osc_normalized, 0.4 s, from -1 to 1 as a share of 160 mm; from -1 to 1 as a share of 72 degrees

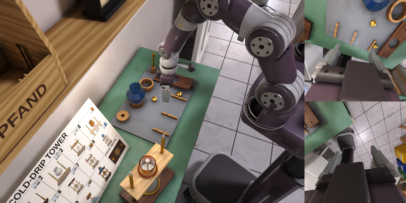R 336 -241 277, 0 0 -100, 0 -100 0, 94. L 428 209 178, -6 0 -100, 50 -87 -3, 90. Base. Camera 35 754 959, 41 -46 -79, -74 -67 1

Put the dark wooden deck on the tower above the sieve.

[0.001, -0.002, -0.001, 0.000, 0.000, 0.000, -1.00, 0.211, -0.506, -0.239, 0.007, 0.016, -0.078, -0.91, 0.000, 0.000, 0.000]
